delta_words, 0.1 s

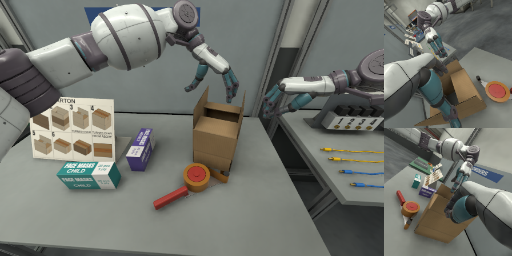R 265 274 425, -36 92 14, -84 -39 38, 0, tips 19 59 150, 28 68 155, 6 62 153. L 76 244 510, 1 100 -1, -95 1 30, 119, tips 21 39 135, 30 -120 155, 6 -120 154. Base. Head 0 38. Camera 572, 0 62 79, 100 0 0

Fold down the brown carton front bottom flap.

R left 5 down 6 near 5 tipaway 1 ccw 2 tipleft 3t506520490i501479491m501493496 L left 7 away 11 tipaway 0t500501499i500508500m500511500 B500500500 E501500
